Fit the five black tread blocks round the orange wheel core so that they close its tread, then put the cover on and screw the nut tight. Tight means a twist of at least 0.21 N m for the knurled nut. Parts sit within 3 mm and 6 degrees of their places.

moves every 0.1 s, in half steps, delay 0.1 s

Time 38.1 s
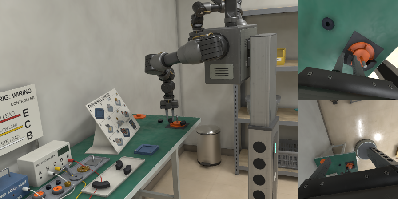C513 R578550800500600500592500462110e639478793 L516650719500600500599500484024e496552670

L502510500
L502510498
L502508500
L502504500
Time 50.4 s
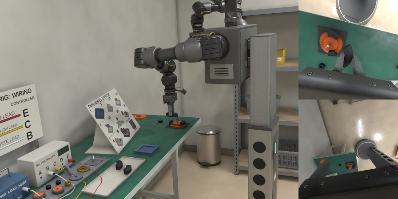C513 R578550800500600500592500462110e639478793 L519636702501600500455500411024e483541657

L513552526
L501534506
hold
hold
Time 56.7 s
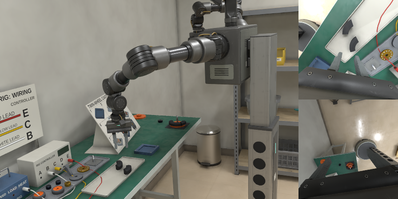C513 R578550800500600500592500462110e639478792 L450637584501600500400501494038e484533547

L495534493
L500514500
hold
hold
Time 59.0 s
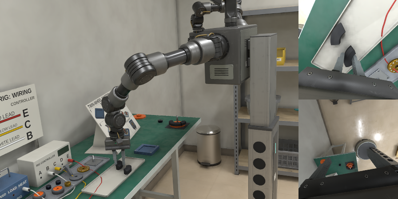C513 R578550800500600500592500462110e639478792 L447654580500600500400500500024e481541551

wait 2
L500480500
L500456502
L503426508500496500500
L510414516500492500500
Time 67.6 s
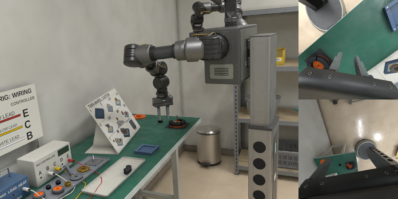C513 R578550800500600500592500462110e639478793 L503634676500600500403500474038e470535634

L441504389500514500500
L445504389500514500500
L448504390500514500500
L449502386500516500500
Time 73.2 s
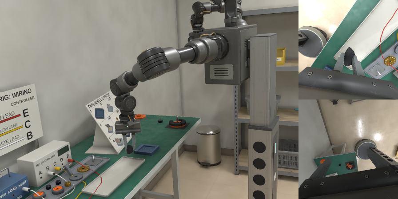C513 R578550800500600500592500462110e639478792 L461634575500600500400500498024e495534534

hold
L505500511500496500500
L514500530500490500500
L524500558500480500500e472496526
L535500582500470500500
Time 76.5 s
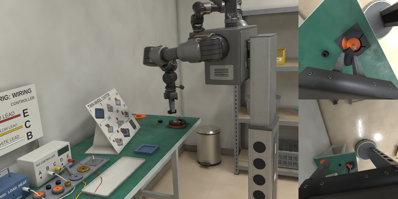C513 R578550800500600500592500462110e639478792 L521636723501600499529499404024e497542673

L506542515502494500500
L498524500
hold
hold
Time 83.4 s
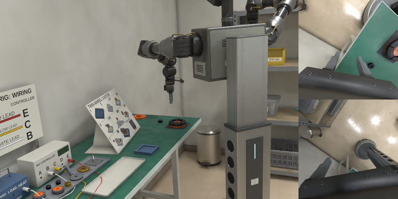C513 R674550795500600500547500412110e715478751 L524634776500600500488500401052e486536735

R494500501 L496500497500498500500
hold
hold
hold
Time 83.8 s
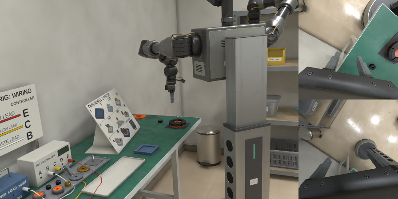C513 R675550794500600500546500411110e717478749 L525634777500600500487500401052e488536738

hold
hold
hold
hold
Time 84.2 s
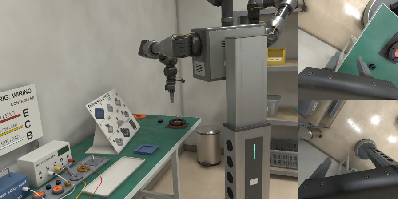C513 R675550795500600500546500411110e716478750 L525634777500600500487500401052e488536738

L476500501500498500500
L451500501500496500500
L417500503500492500500
L396502504500492500500
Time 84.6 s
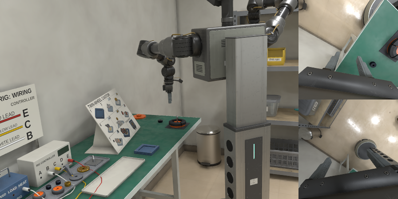C513 R675550795500600500546500411110e716478750 L519634777500600500489500401052e485536737

L380500506500490500500
L374500505500490500500
L372500505500488500500
L374502503500488500500e464494471
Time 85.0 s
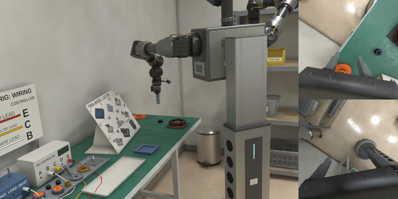C513 R675550795500600500546500411110e716478750 L497634778500600500495500400052e476535730

L376500503500490500500
L376502503502490500500
L390522505502490500500
L408546506500488502500
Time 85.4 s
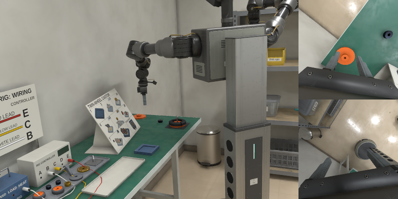C513 R675550795500600500546500411110e716478749 L473634778501600500503500400052e470535725

L447556507500492502500
L477552507500494502500
L497534504
hold
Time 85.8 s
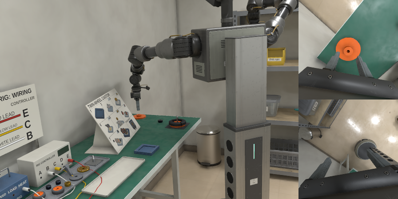C513 R675550795500600500546500411110e716478749 L463644780500600500508500400052e472543726

hold
hold
hold
hold
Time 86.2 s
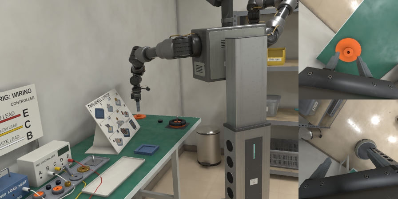C513 R675550794500600500546500411110e716478749 L463645780500600500508500400052e473544727

hold
hold
L500500498
L500508498
L498522498
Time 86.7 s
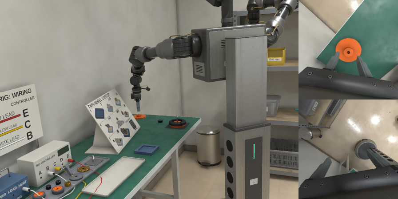C513 R675550795500600500546500411110e716478749 L464645780500600500508500400052e473544727

L500536498
L500542498
L500540500
L498536500
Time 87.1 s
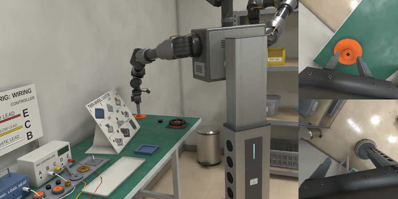C513 R675550795500600500546500411110e716478749 L464650779500600500508500400052e475548727

L498524502
L500512500
hold
hold
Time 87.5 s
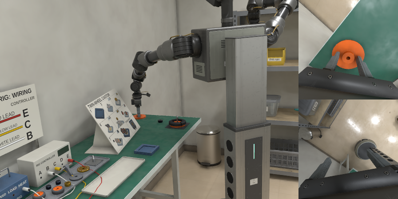C513 R675550795500600500546500411110e716478749 L463656779500600500508500400052e478553728

hold
L500500500500500500460
L500500500500500500460
L500500500500500500460
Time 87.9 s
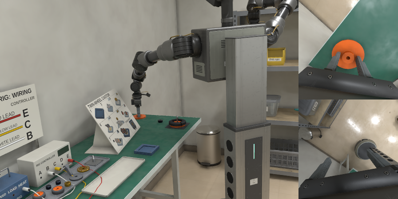C513 R675550795500600500546500411110e716478749 L463656779500600500508500400041e478553728

L500500500500500500464
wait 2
L500480500
L502458500500498500500
L502428500500488500500
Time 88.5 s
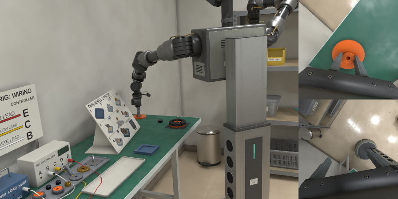C513 R675550795500600500546500411110e716478749 L463655779500600500508500400035e477552728

L507416495500478498500
L516416484500470498500e457436472
L526434471500470500500
L528454470500474500500
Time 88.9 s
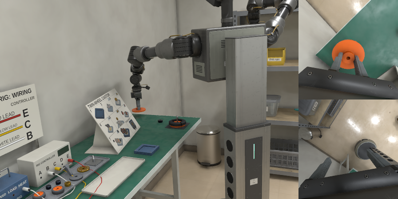C513 R675550795500600500546500411110e716478750 L464641778500600500520500402035e470542724

L521474477498482500500
L512486487
hold
hold
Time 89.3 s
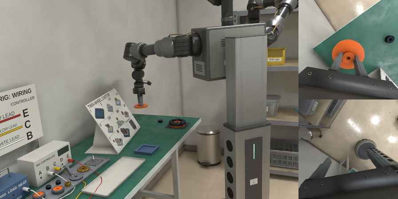C513 R675550794500600500546500411110e717478750 L469634774500600500533500405035e465537720

L502498500
hold
L509498491502494500500
L526496475502488500500
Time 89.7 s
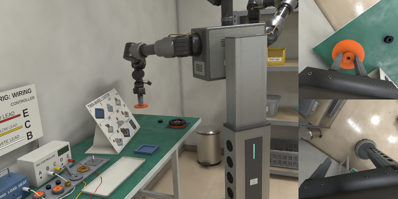C513 R675550795500600500546500411110e717478750 L469634774500600500533500405035e465537720

L549496452500478500500
L570496433498470498500
L584496419498464498500e471504464
L591494412500462500500
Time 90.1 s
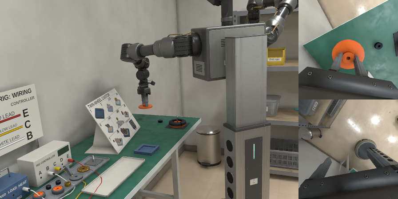C513 R675550795500600500546500411110e717478750 L479634764500600500547500412035e461537715

L591494412500462500500
L593498412498462498500
L593500412498462498500e502512500
L595502412498460498500e514498518
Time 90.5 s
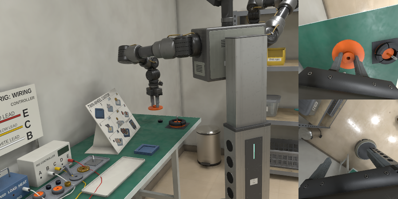C513 R675550795500600500546500411110e716478750 L496633748500600500568500427035e457539709

L593500414498460500500
L593502412498460500500e533506541
L593506410498462500500e545506555
L587506413500462500500e556506562
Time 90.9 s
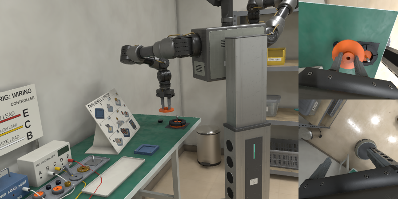C513 R675550795500600500546500411110e716478750 L514634731500600500584500446035e460540714

L573512427498468500500
L549522450498476498500
L526524471
L510514487500494500500
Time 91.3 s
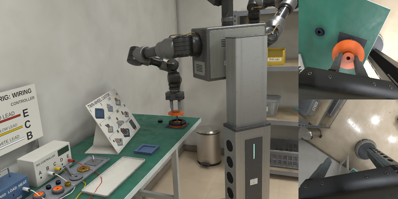C513 R675550795500600500546500411110e716478750 L526637719500600500593500463035e470544724

hold
hold
hold
hold
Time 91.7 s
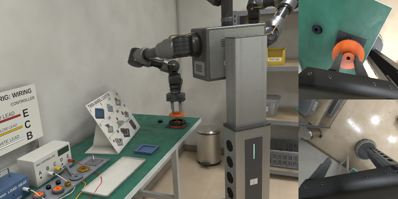C513 R675550795500600500546500411110e717478750 L527638718500600500594500465035e471546725

hold
hold
L500504498
L500508498
L501510496
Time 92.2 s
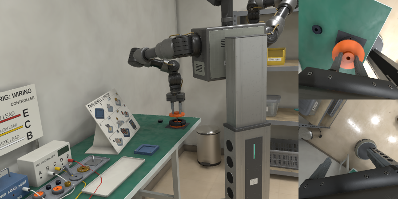C513 R675550795500600500546500411110e717478750 L527638718500600500594500465035e471546725

L500508498
L500510498
L500512498
L500514498
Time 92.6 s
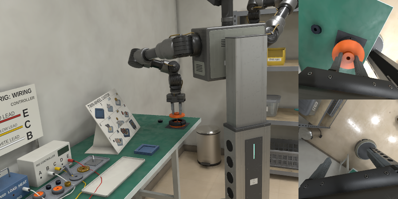C513 R675550794500600500546500411110e717478750 L527639718500600500594500465035e471547724

hold
hold
hold
L499500496
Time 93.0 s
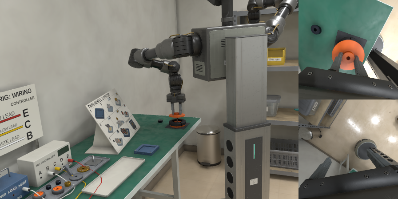C513 R675550794500600500546500411110e717478750 L527640718500600500594500465035e471547724

L499492496
L499490496
hold
hold
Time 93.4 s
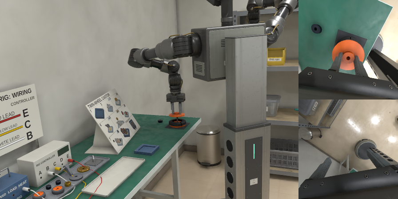C513 R675550795500600500546500411110e717478750 L527639717500600500594500465035e471547724

hold
hold
hold
hold
L500504500
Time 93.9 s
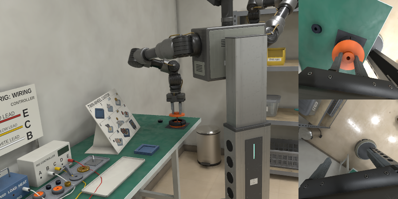C513 R675550795500600500546500411110e717478750 L527639717500600500594500465035e471547724

L502508502
L502512502
L502512500
L500508500
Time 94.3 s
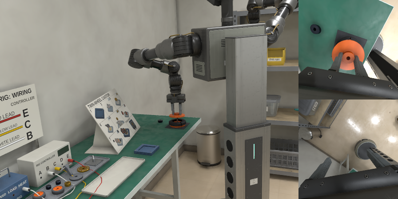C513 R675550795500600500546500411110e717478750 L527640718500600500594500465035e471548724

hold
L500500500
hold
hold
L500510500
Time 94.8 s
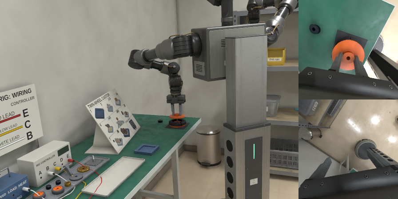C513 R675550795500600500546500411110e717478750 L527641718500600500594500465035e471549724

L500522498
L500530498e499522494
L500530500
L500524500
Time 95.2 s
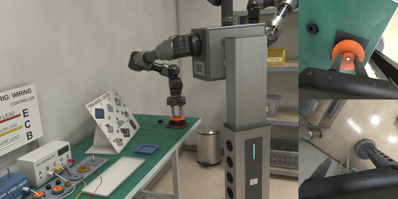C513 R675550794500600500546500411110e717478750 L527645717500600500594500465035e471552723

L500516500
L500508500
hold
hold
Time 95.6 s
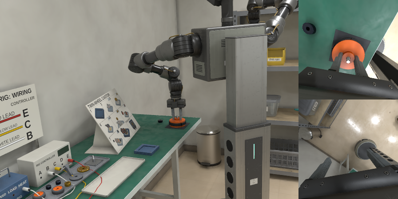C513 R675550794500600500546500411110e716478750 L527648717500600500594500465035e471554722

L500504500500500500514
L500504500500500500511
hold
hold
hold
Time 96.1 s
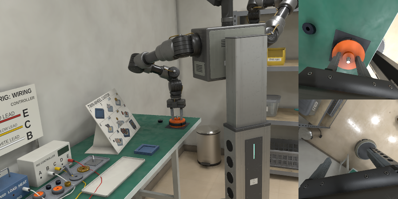C513 R675550794500600500546500411110e716478750 L527648718500600500594500465046e471554722

hold
L500480498
L498458502
L484438516500502500500
L463438531500504500500
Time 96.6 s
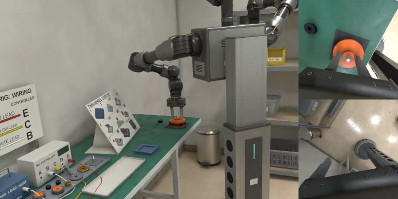C513 R675550795500600500546500411110e716478750 L527645718500600500594500465046e471552723

L438456552500504500500
L420480568498504500500e446450452
L410498579498504500500
L412506581500506500500
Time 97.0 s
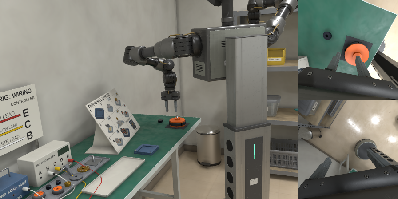C513 R675550794500600500546500411110e716478750 L517636726500600500593500463046e463541717

L426526571
L442546557502504500500
L466556530
L484550510
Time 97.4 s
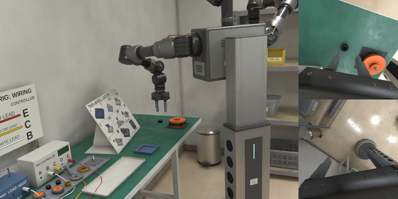C513 R675550795500600500546500411110e716478750 L503641740501600500592499460046e458541711

L498532500
hold
L502502500
hold
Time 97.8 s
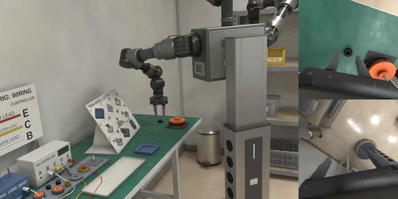C513 R675550795500600500546500411110e716478750 L500647741501600500591499459046e459545711

L500500500500502500500
hold
hold
hold
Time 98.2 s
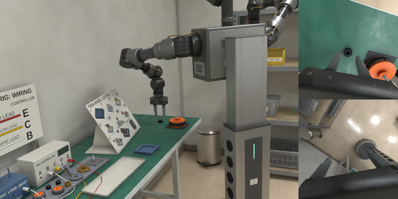C513 R675550795500600500546500411110e716478750 L501647741501600500591499458046e459545711

L500514498
L498528498
L498540498
L498538498
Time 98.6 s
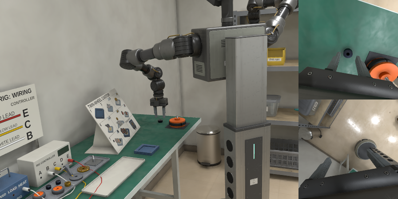C513 R675550795500600500546500411110e716478750 L500651741500600500591500458046e459547711

L500536498e509518505
L500528498
L500518500
hold
